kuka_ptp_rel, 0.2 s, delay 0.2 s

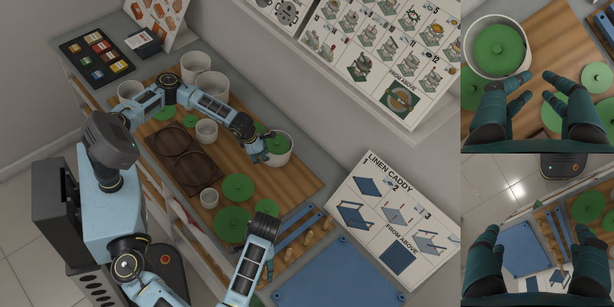R joints 102 62 -81 112 -77 106 143, 420 -249 275, 0 0 -100, 0 100 0, 112, tips 19 -66 131, 19 66 131, -19 66 131, -19 -66 131. L joints 75 47 -79 98 -116 73 -49, 580 185 124, 41 -8 -91, -19 -98 0, 15, tips 19 15 131, 19 -16 131, -19 -16 131, -19 16 131. Torso joints 679. Base. Camera 189 -650 1492, 17 53 -83, 97 -25 4

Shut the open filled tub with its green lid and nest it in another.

L: PTP_REL {A1 -2.58, A2 -0.58, A3 -1.97, A4 4.79, A5 -4.75, A6 0.48, A7 6.08}
L: GRIP(14.8)
